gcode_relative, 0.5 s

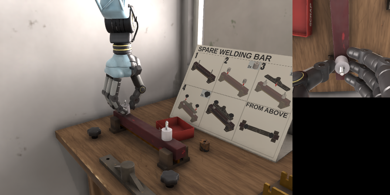R 789 -396 101, 0 0 -100, -42 91 0, 24, tips 0 -23 175, 30 19 177, 0 24 178, -30 19 177. Camera -69 -401 426, 94 -7 -33, -9 -100 -3

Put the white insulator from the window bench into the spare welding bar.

G91 G1 X0.3 Y0.0 Z-11.7 A0.0 B0.0 C0.0 S9.0
